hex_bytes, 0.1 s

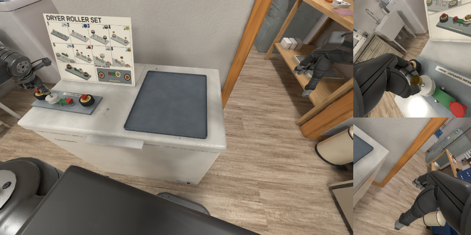R 337 226 288, 0 100 0, 30 0 95, 81, tips 13 -10 103, 18 89 104, 3 89 105, -11 90 102, -24 88 86. L -560 382 421, 0 100 0, 83 0 -55, 17, tips 12 -24 104, 21 -54 106, 5 -53 105, -8 -35 47, -18 -34 43. Base. Camera 1319, 0 81 59, 100 0 0

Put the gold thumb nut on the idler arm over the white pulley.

800800800800800800000800800800800800800800800800800800800800800800806806809800800800F81800800800800800800800800800800800800800800800800800800
